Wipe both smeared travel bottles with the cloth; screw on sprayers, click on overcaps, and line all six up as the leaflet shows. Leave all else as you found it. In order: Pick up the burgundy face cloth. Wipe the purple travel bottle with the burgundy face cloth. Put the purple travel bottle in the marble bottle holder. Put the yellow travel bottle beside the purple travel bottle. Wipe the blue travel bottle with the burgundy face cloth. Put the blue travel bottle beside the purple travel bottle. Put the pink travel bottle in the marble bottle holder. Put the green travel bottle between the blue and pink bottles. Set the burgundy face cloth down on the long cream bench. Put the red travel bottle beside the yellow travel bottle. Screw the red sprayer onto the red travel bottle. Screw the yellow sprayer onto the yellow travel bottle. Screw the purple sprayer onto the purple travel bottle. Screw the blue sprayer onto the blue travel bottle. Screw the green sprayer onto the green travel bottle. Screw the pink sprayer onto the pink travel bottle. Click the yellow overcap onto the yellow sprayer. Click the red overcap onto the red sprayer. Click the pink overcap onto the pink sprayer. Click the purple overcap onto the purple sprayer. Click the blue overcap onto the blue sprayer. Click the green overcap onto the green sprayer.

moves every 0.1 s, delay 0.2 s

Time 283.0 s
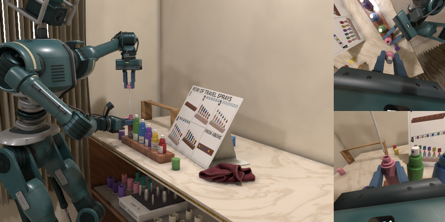C511 R462596679577509564564500423032e423575570 L458558677499600501403499523022e443506750

L501537500501500500500
L500543499e506510498
L500545500
L500539500
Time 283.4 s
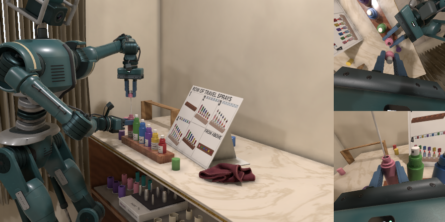C511 R462596679577509564564500423032e423575570 L459569677498600504403498523022e446509749

L500524500
hold
hold
hold
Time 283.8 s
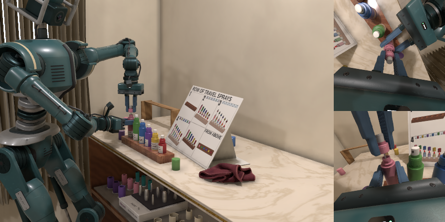C511 R462596679577509564564500423032e423575570 L459585678498600503403497523022e448514748

hold
L500503499
L500506499
L500508499
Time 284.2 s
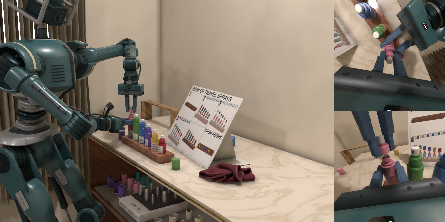C511 R462596679577509564564500423032e423575570 L459585677498600503403498523022e448514748

L500507500
L500506500
L500505500500504500500
L500503500500524500500
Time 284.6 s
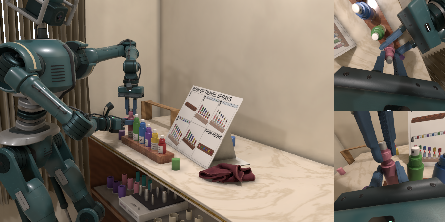C511 R462596679577509564564500423032e423575570 L459588677498600503403498523022e449514748

L500501500500545499500e500498500
L500501501500557499500
L500501501500560499500
L500502501500560498500e497499503
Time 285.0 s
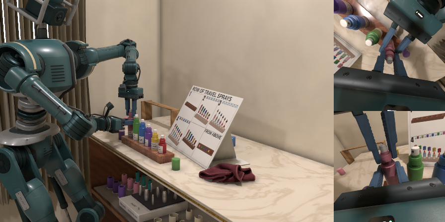C511 R462596679577509564564500423032e423575570 L459589677500600503421498561022e449515747

L500501501500559498500
L500501501501560498500
L500501501501560499500e497501503
L500501502501560499500
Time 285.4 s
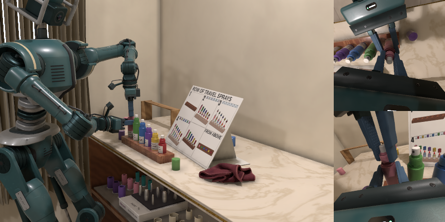C511 R462596679577509564564499423032e423575570 L459589677503600502495498600022e448514748

L500501502501560499500
L501501502501559498500e496500503
L501501502501559498500e496504503
L501501502501560498500
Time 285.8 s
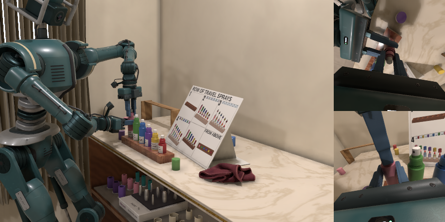C511 R462596679576509564564499423032e423575571 L459589677503600499573499569022e447515750

L501501502501559498500
L502501502501559498500
L502501501501559497500
L503501501501560497500e501499499
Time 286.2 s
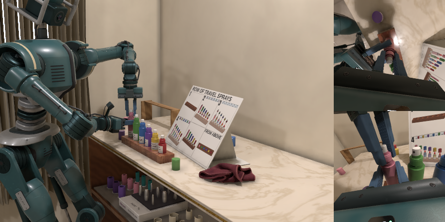C511 R462596679577509564564499423032e423575571 L459590677501600496600499490022e445517752

L503501501501560497500
L503501501500560497500e501496499
L502501500500560497500
L502501500500560498500
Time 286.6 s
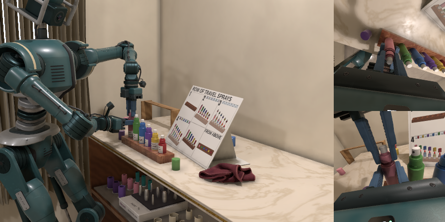C511 R462596679577509564564500423032e423575571 L459590677498600497558499418022e446517751

L502501500500560498500
L502501500499560498500e502497498
L501501500499559498500
L501501499500560498500
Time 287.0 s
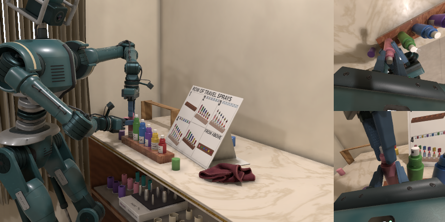C511 R462596679577509563564500423032e423575570 L459590677496600499476498403022e447516750

L500501499500556499500
L501501499500536499500
L501501500
L501501500499503500500
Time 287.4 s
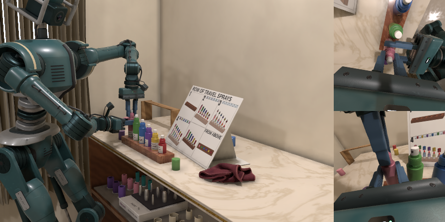C511 R462596679577509563564500423032e423575570 L459590677496600502413497450022e449515748

hold
hold
L501501499500500500515
L501501499500500500509e501496499
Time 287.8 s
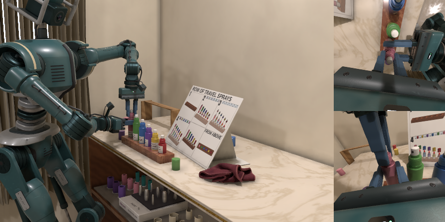C511 R462596679577509563564500423032e423575570 L459590677496600501411497455022e449516748

hold
hold
L499500500500496500500
L500500500500475500500
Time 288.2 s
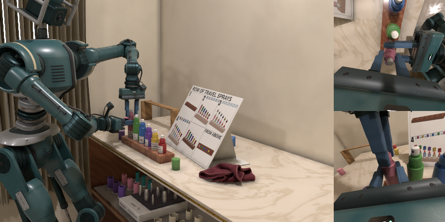C511 R462596679577509564564500423032e423575570 L459590677496600501411497455031e449515748

L501500501500452500500
L501500501500441501500e496502504
L500500501500439501500
L500499500500438501500
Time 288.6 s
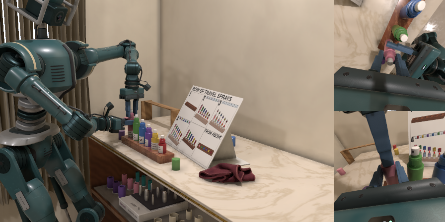C511 R462596679577509564564500423032e423575570 L459590677496600500439498421031e448515748

L500500500499438501500e495501504
L501500501499439501500
L501500501500439501500
L500500501500439501500
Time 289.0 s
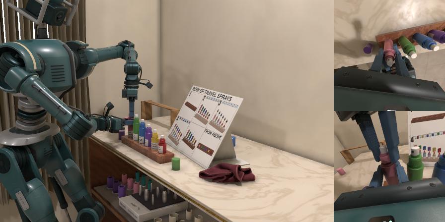C511 R462596679577509564564500423032e423575570 L460590677498600497524497403031e446516750

L499500500500438501500e499500501
L499500500499438501500
L500500500499439501500
L500500501500439502500e502499499
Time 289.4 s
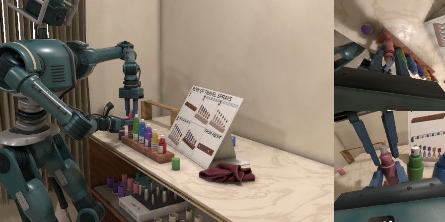C511 R462596679577509564564500423032e423575570 L459590678501600496590498457031e445517752

L499500500500439502500
L499500500500438501500
L499500500500439501500e504499497
L499500500499439501500
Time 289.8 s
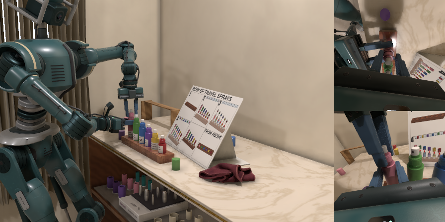C511 R462596679577509564564500423032e423575570 L459590678503600498591498542031e446517751

L499500499499439501500
L499500499500438501500e506498494
L500500500500438502500
L500500500499438501500
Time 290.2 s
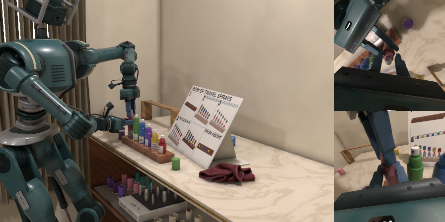C511 R462596679577509564564500423032e423575570 L459590678504600501524498597031e447517750

L500500500499443501469e502499497
L500500499500463501500
L501500499500486500500
hold
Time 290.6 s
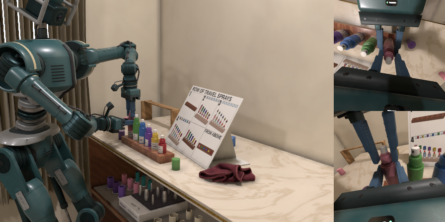C511 R462596679577509564564500423032e423575570 L459590678501600503444498583026e449517748

L500500501500504500500
L500500501500525500500
L500501501500547499500
L500501501501559499500
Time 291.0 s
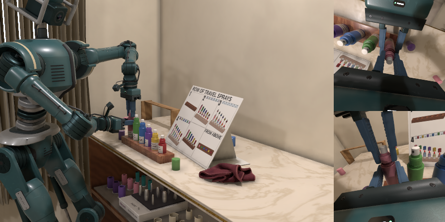C511 R462596679577509564564500423032e423575570 L459590677501600503445498583022e449516748

L500501501501562499500e497498503
L500501501501562499500
L500501501501562498500
L501501502501561498500e496500503
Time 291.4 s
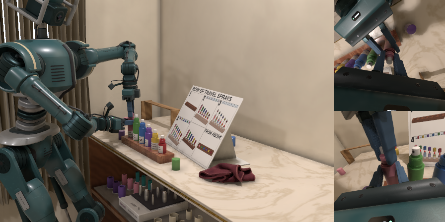C511 R462596679577509564564500423032e423575570 L459590677503600501525498597022e448517749

L501501502501562498500
L501501502501562498500
L501501502501561498500e497499502
L502501501501561498500
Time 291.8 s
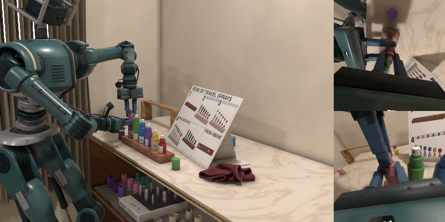C511 R462596679577509564564499423032e423575571 L459590677503600497591499542022e446517751

L502501501501561498500
L502501501501562497500
L502501501500562497500e500498500
L503501500500562497500
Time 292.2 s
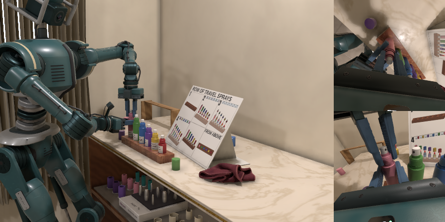C511 R462596679577509564564499423032e423575571 L459590677499600496590499456022e445517751

L503501500500562497500
L502501500500561497500e503498497
L502502500499562497500
L502502499499562498500
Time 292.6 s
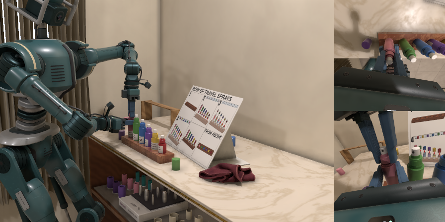C511 R462596679577509563564500423032e423575571 L459590677496600498523499403022e447516750

L501502499499562499500e504498496
L500502500500562499500
L500502500499559499500
L500500500500539500500
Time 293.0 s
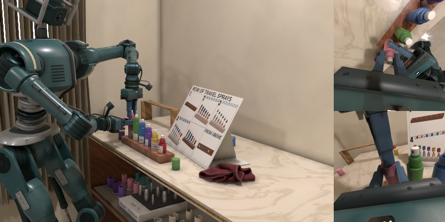C511 R462596679577509563563500422032e423575571 L459590677496600500440498420023e448515749

R499500500500499500514 L500497500499516500514
L500497499499503500512
Le500495498
R500500500
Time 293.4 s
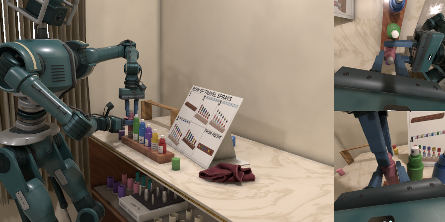C511 R462596679577509563563500423040e423575571 L459590677497600501411498455033e449515748

hold
hold
hold
hold
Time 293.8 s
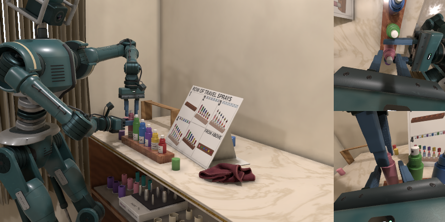C511 R462596679577509563564500423046e423575570 L459590677497600501411497455034e449514748

R485500488 L503482502501496500500
R472500474 L508464506501489500518
R472500460e489499462 L523460514500474499500
R484500451e489492455 L539469524501459499500
R505500447500501499500e490484452 L551487532501452500500
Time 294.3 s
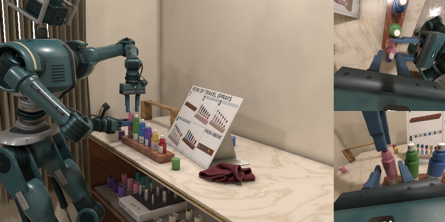C511 R456597674577509563564500423046e421576565 L461582678497600502414498448039e447512749

R521500446500502499500e491479454 L556504535501450500500
R529500448500502500500 L557515535501451500500
R529500447500502500500 L558518536501451499500
R522499445 L558518536501451499500e510499492
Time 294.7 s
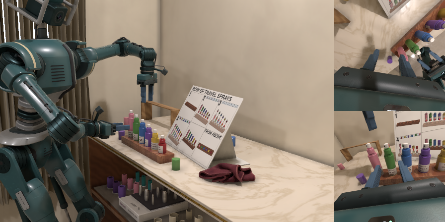C511 R456597652578509562563500422046e417570546 L480576690497600501462500407052e442513753

R514499443500502500500 L557518536500451499500
R505499441500502500500e470478462 L557520535500451499500
R498499440500502500500e465477464 L554526533500450499500
R490500442500502500500e460478466 L548537529501451499500e524515479
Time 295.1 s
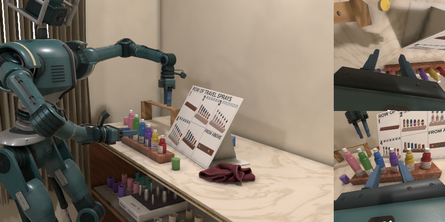C511 R466596629579509560561500421046e409560529 L503583705498600500532501405052e446514750

R485499443e456479470 L538547523501453499500
R480500444500502500500e453478473 L524550515500459499500
R477499445e452477478 L512542507500468499500
R474499446500502499500e452476482 L504526502500482499500
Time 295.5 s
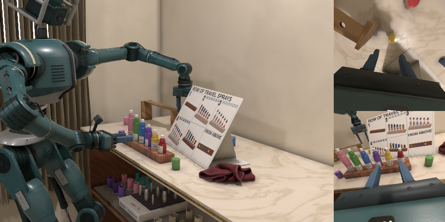C511 R462596604581509558558500419046e392551514 L523597718498600500586501449052e456520742

R473499449e451480488
R476499454500502500500e453482492
R480500461 L500500500501500500500
R488499477 L500501500
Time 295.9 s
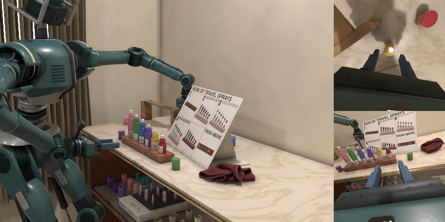C511 R452595582582509556556500417046e371541506 L526608719500600499597500477052e459524738

L500501500500500500500
hold
R501500500
hold
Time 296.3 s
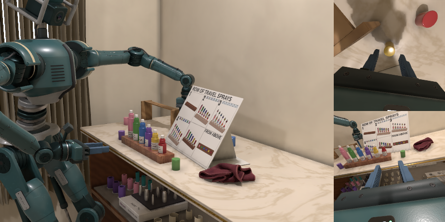C511 R446595571583509555555500417046e361537505 L526608719500600500597500477052e459524738

L500502500
L500515501
L500527503
L500530503
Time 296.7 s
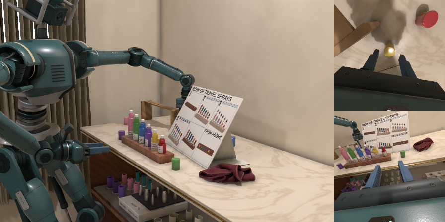C511 R446595571583509555555500417046e361537505 L526609720500600500597500477052e459524738

L500523501
L500513500
hold
hold
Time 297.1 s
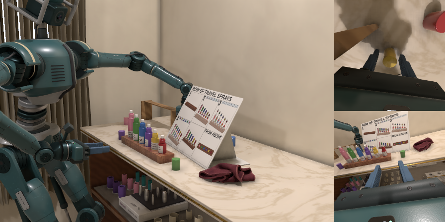C511 R446595571583509555555500417046e361537505 L526620720500600500597500477052e460530735

L500500500500500500460
L500500500500500500460
L500500500500500500460
L499500500500500500461
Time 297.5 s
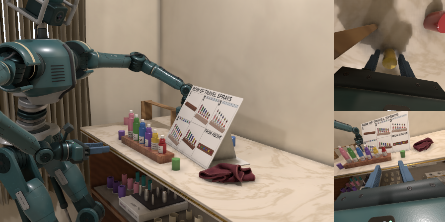C511 R446595571583509555555500417046e361537505 L526620720500600500597500477044e461530735

hold
L500500500
hold
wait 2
L500480500
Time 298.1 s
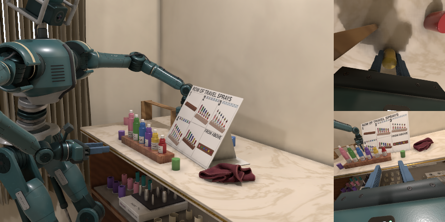C511 R446595571583509555555500417046e361537505 L526620720500600500597500477031e461530735

L500459500
L499440499e489471514
L496435497
L492432491
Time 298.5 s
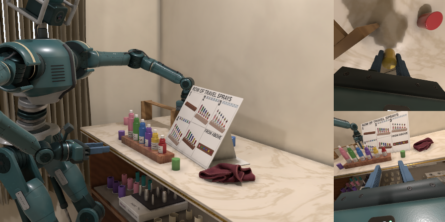C511 R446595571583509555555500417046e361537505 L526609720500600500597500477031e459527738

L486434484
L476444473e488479510
L467459461e489482508
L460481452e493490505
